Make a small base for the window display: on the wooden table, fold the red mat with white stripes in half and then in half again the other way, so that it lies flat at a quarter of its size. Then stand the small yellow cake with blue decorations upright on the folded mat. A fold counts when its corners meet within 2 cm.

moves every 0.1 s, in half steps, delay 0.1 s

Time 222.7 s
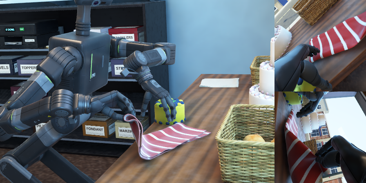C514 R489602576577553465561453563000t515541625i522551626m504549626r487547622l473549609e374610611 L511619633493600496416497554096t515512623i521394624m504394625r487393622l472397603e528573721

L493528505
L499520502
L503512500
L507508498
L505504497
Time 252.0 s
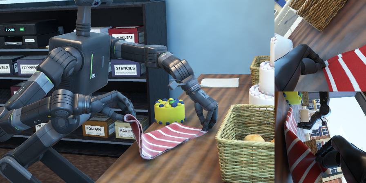C514 R489602576577553465561453563000t515541625i522552626m504549626r487547622l473549609e374611611 L555627619497600506417495556000t512450623i521453624m503450626r487453622l472451609e517574708

L501484511
hold
Lt503506502i500497501m501500499r500496500l500498500
Lt502507501i501496501l500496500
Li501497501m501500499
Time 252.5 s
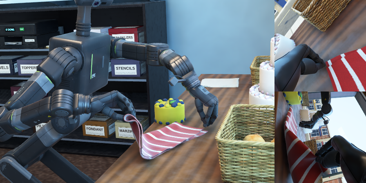C514 R489602576577553465561453563000t515541625i522552626m504549626r487547622l473549609e374611611 L555625620497600506417495556000t512453624i522451625m503448627r487451622l473450609e519572710

Lt502499498i500501500m500502499
Lt502493497i500504499m500503499
Lt501499499i500501499m500501499
Lt501501500
Li500499501
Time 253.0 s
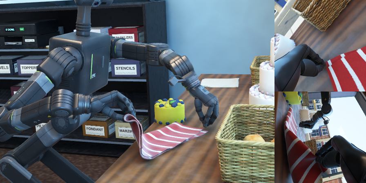C514 R489602576577553465561453563000t515541625i522552626m504549626r487547622l473549609e374611611 L555625620497600506418495556000t512455623i523451625m503449626r487449622l472447609e519572710

Lt501498500i501499501m500501500
Lt501498499
L496494505i501500500r500499500l500499500
L486480504t500508501i500492502m500493501r500492501l499492501
L472468502t500522501i500478502m499484501r500482501l498481501
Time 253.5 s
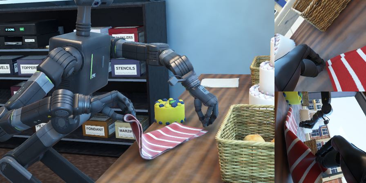C514 R489602576577553465561453563000t515541625i522552626m504549626r487547622l473549609e374611611 L555624620497600506417495556000t513456622i524451625m503449626r487448622l472446609e520572710

L453470502498504499500t500530501i500472501m500473500r500478500l500476500
L443478501497506497500t501523500i500478499m501480499r500480499l501484499
L438488502497506497500i499488499m501488499r500489499l501489499
L435494499496508499500t501504500i499496499r500494499l501495499
L433496501496508499500t501501500i499499499
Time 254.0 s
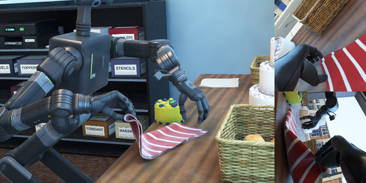C514 R489602576577553465561453563000t515541625i522552626m504549626r487547622l473549609e374611611 L542619620500600504420497560050t514486624i523421627m503421626r487422622l472420610e523569713

L435494502496508499500i499500499
L433494501497508497500
L435496499497508497500t501499501i499500500
L432496499496510499500i499500500
L436498500496510499500e494506492
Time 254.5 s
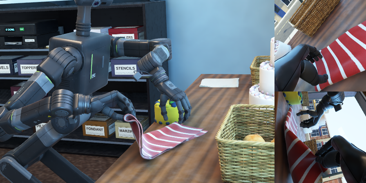C514 R489602576577553465561453563000t515541625i522552626m504549626r487547622l473549609e374611611 L525618619502600500424501565051t515486624i521420626m503420626r487420621l473418609e523568714

L442502500497508500500m501500499e491510489
L449508501498506499500
L469516502
L486524501500502500500
L496526502
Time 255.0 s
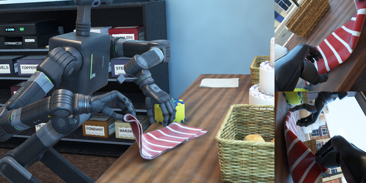C514 R488602576577553465561453563000t515541625i522552626m504549626r487547622l473549609e374611611 L513621619503600498428504569050t515486625i521420626m504420625r487420621l473418609e522569712

L499522502
hold
L500502503
hold
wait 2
L500504503
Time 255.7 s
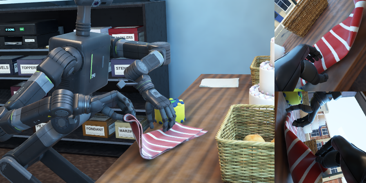C514 R489602576577553465561453563000t515541625i522552626m504549626r487547622l473549609e374611611 L512625619503600498428503570050t515486625i521420626m504420625r487420621l473418609e522572712

L500512503
L500516500e496520499
L500512500e496524499
L499506502
hold
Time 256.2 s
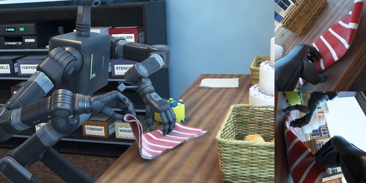C514 R489602576577553465561453563000t515541625i522552626m504549626r487547622l473549609e374611611 L512628619502600498428503570050t515486625i521420626m504420625r487420621l473418609e521575712

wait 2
L502500501t500495500i500505500m500504501r500505500l500506500
L504500498
L505500497t500495500i500505500m500505500r500505500l500505500
L504500498t500496500i500506500m500506500r500505500l500505500
L504500498t500496500i500506500m500505500l500505500
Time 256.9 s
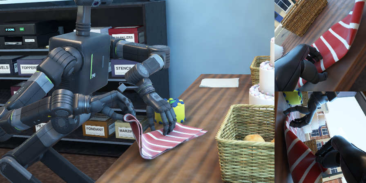C514 R489602576577553465561453563000t515541625i522552626m504549626r487547622l473549609e374611611 L513628618503600498429504570042t515481625i521424626m504424625r487425621l472424609e521575712

L504500498t500495500i500506500m500505500r500504500l500505500
L504500498t500495500i500506500m500505500r500504500l500505500
L504500498t500495500i500507500m500505500r500504500l500505500
L504500498t500495500i500507500m500505500r500504500l500505500
L504500498t500494500i500507500m500505500r500504500l500505500
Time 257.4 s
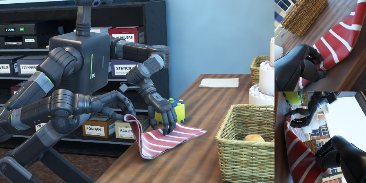C514 R489602576577553465561453563000t515541625i522552626m504549626r487547622l473549609e374611611 L514628617503600498428504570027t515475625i521432626m504432626r487432621l472432609e521575711

L504502498t500494500i500508500m500505500r500504500l500505500
L504502498t500494500i500509499m500506500r500504500l500505500
L504502498t500494500i500509499m500506500r500504500l500505500
L504502498t500493499i500509499m500506500r500504500l500505500
L504502498t500492499i500508499m500505500r500504500l500505500
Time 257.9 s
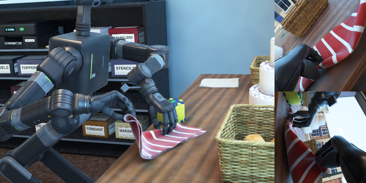C514 R489602576577553465561453563000t515541625i522552626m504549626r487547622l473549609e374611611 L516628616503600498428504570012t515468625i521442626m504440626r487438621l472441609e520575711

L505502497t500492499i500508499m500505500r500504500l501505500
L505502497t500497499i500508498m500505500r500504500l501505500
L504502498i500502499m500505500r500504500l500505500
L504504498m500506499r500505500l500504500
L504504498m500506500r500505500
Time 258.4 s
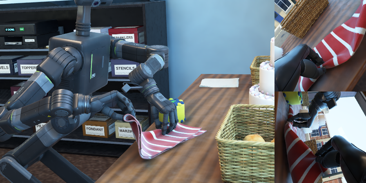C514 R488602576577553465561453563000t515541625i522552626m504549626r487547622l473549609e374611611 L517628614503600498429503570005t515468626i521448626m504448626r487444621l472449609e519575710

Lt502478493i499511496m500504497r500507500
Lt504462482i498520491m500507494
Lt507451471i497527486m501511492
hold
Lt507455473
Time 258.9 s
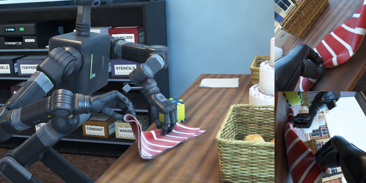C514 R488602576577553465561453563000t515541625i522552626m504549626r487547622l473549609e374611611 L517628614503600498429503570000t515464624i521448626m503450624r487452622l472451609e519575710

Lt506455473i497529485
L503504503
hold
L503502503t507454472
R504494495507504501500 L504496501498498499500m503512494
R508490488514510502500 L504488501497498497500
R512486484519516503500 L504480501495498496500
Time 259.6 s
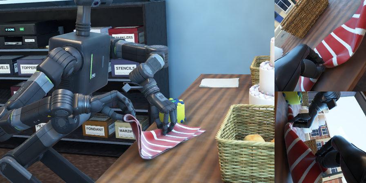C514 R489602575577554465562451562000t515541625i522552626m504549626r487547622l473549609e374610611 L517627614503600497428504570000t516462624i521447626m503450625r487453621l472451609e519575710

R513484479523522504500 L504474501495498496500
R512480476527524505500 L504470498495498496500
R511482475529524504500 L505470497494498495500
R512484476529524504500 L507472495494500495500
R514484475527524505500 L510474495495500496500
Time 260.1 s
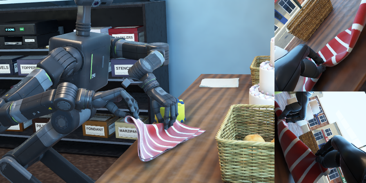C514 R492599569568564465573443537000t515541625i522552626m504549626r487547622l473549609e373600604 L519621613507600493427510568000t517462624i522447627m508449626r487453621l472451609e520572710

R515484476524524505500e504442471 L512474495495498496500
R514486478524526505500 L514474493495498493500
R514488481526526507500 L515474492495498493500
R514488478526528507500t507545471 L517474493494498495500
R514492478525528508500 L518476492494500495500
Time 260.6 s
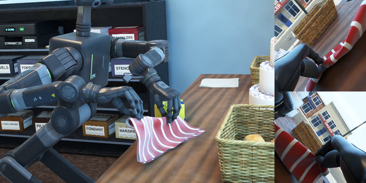C514 R495597562557576468581442506000t515541624i522552626m504549626r487547622l473549609e375587597 L522615610512599489427516567000t517462624i522447627m508449626r487453621l472451609e520569710

R514492478522528508500 L521478491495500496500
R514492478522530508500 L521480491495500496500
R512492476522530508500 L519480493494500495500
R511492478522528508500 L519482493495500493500
R511492481520526507500 L519482493497498495500
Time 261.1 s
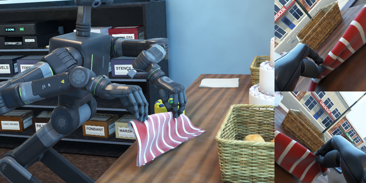C514 R498596556543586472582450473000t515541624i523552626m504549626r487547622l473549609e383582591 L527610607516598485428522566000t517462624i522447627m508449626r487453621l472451609e520566710

R509494484516520506500 L518486494497500495500
R505494488512514505500 L514488496
R501496496506508502500 L507494501498500499500
hold
hold
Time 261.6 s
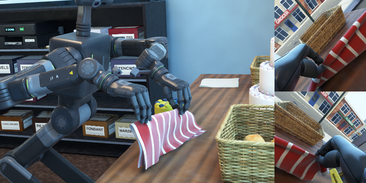C514 R500595552534591478579459454000t515542624i523552626m504549626r487547622l473549609e389577588 L531607605519597483429526565000t517461624i522447627m508449626r487453621l472451609e519565709

hold
hold
hold
hold
hold
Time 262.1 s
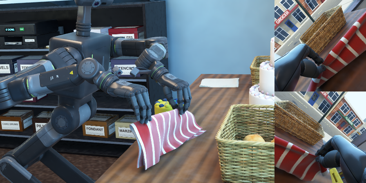C514 R500595552534591478579459453000t515541624i523552626m504549626r487547622l473549609e389577587 L531607605519597483429526565000t517461624i522447627m508449626r487453621l472451609e519565709

hold
hold
hold
hold
hold
hold
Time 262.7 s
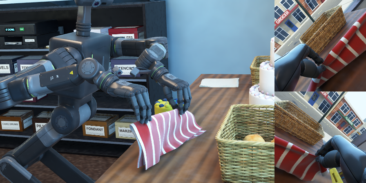C514 R500595552534591478579459453000t515541624i523552626m504549626r487547622l473549609e389577587 L531607605519597483429526565000t517461624i522447627m508449626r487453621l472451609e519565709

hold
hold
hold
hold
hold
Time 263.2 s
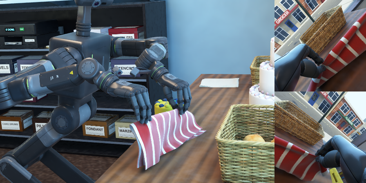C514 R500595552534591478579459453000t515542624i523552626m504549626r487547622l473549609e389577587 L531607605519597483429526565000t517461624i522447627m508449626r487453621l472451609e519565709

R499488502 L502488507
R499480502 L502478507
R499476504 L502474507
R499478504 L502474507
R499480504 L502474507
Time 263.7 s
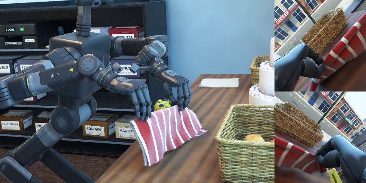C514 R500592552534591478579459453000t515542624i523552626m504549626r487547622l473549609e389576587 L531603605519597482429526565000t517461624i522447627m508449626r487453621l472451609e519563709

R497482503 L502476507
R497486503
hold
hold
hold
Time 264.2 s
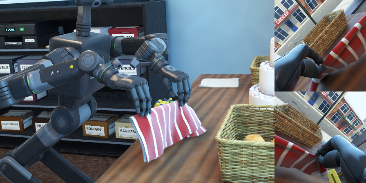C514 R500590552534591478579459453000t515542624i523552626m504549626r487547622l473549609e390576587 L532600606519597483429526565000t517461624i522447627m508449626r487453621l472451609e519561709

hold
L500496506
hold
hold
hold
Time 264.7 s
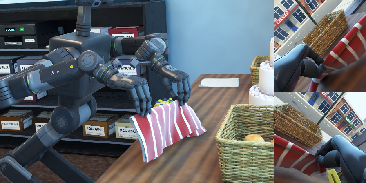C514 R500590552534591478579459453000t515542624i523552626m504549626r487547622l473549609e390576587 L532599606519597483429526565000t517461624i522447627m508449626r487453621l472451609e519561709

hold
hold
hold
hold
hold
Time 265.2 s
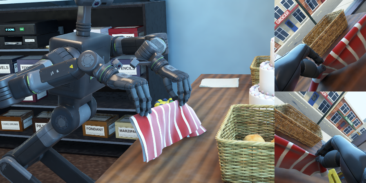C514 R500590552534591478579459453000t515542624i523552626m504549626r487547622l473549609e390576587 L532599606519597483429526565000t517461624i522447627m508449626r487453621l472451609e519561709

hold
hold
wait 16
R490510505497498497500 L495512506498500499500e500516500
R482526508495498493500 L488526508
R475538510494498492500 L484534510497498497500
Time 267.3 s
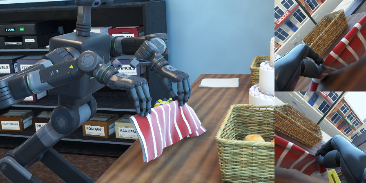C514 R500591553535591478579459454000t515542624i523552626m504549626r487547622l473549609e389576587 L531600606519596482429526565000t517461624i522447627m508449626r487453621l472451609e519562710

R475540513494496492500 L484534510
R475542513492496491500e464532527 L484538510497496495500
R477540512491498492500 L484536510497496495500
R477536512492498493500 L484532510495496496500
R482528511495498493500 L487524510495496496500
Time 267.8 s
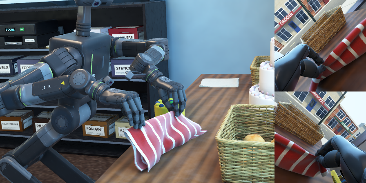C514 R495601555542587473576450458000t515542624i523552626m504549626r487547622l473549609e380585593 L527610607523595480428530563000t517461624i522447627m508448626r487453621l472451609e520567710

R489516506 L492516506
hold
hold
hold
hold
R491510508495496496500 L493510508
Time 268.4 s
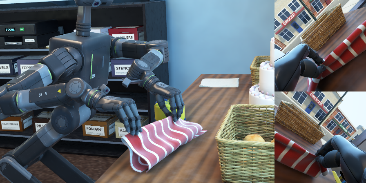C514 R493605556545585472575447460000t515542624i523552626m504549626r487547622l473549609e377588596 L526614608525595479428533561000t517461624i522447627m508448626r487453621l472451609e520569710

R484522510490494494500 L488524511498498499500
R478530513488492492500 L484532513498496499500
R478530513487492491500 L482530511498494499500e491534495
R477528512487492491500 L482528511e491544498
R478526513487492494500 L481526513498496499500e491538498
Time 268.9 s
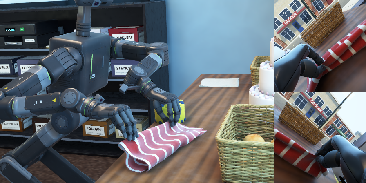C514 R489611558551580468574441468000t515542624i523552626m504549626r487547622l473549609e372594602 L523620609526594479427534559000t517461624i522447627m508448626r487453621l472451609e519574709

R478524513488492495500 L483522514
R482518511491492495500 L482518511500496500500
R489510506494496498500
L496502505
hold
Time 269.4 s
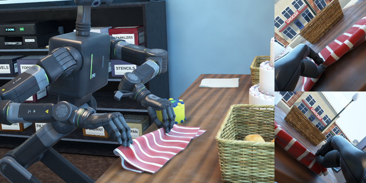C514 R485616560556575464572435478000t515542624i523552626m504549626r487547622l473549609e367596608 L518625611527594479425534557000t517461624i522447627m508448626r487453621l472451609e518579709

hold
hold
R504480498506502502500 L506482500500502500500
R511462494510506506500 L513464498502504501500
R518448492512508508500 L517452496502506501500
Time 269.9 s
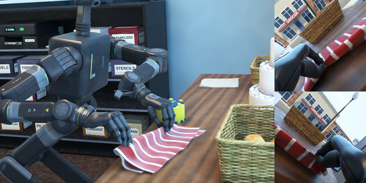C514 R485614559555576466573436475000t515542624i523552626m504549626r487547622l473549609e367595607 L519623611527594479425534557000t517461624i522447627m508448626r487453621l472451609e518579709

R522444490513510509500 L520448496502506501500
R525440490514510512500 L520446496503504503500
R528440489514508512500 L521444494503504503500
R529438488511506512500 L521442494502506504500
R529440488511506512500 L522444496502506504500
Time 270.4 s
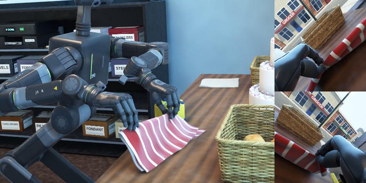C514 R491600556545585472576447462000t515542624i523552626m504549626r487547622l473549609e375587597 L523610609524595480427531561000t517461624i522447627m508448626r487453621l472451609e520571710

R532442488509506511500 L524444497503504503500e498454499
R536444486509504511500 L525444495503504503500
R543452484508500509500 L529448494503502503500
R548460484505496507500 L535456493e491468495
R553474482503494505500 L539468494502498501500e488464492
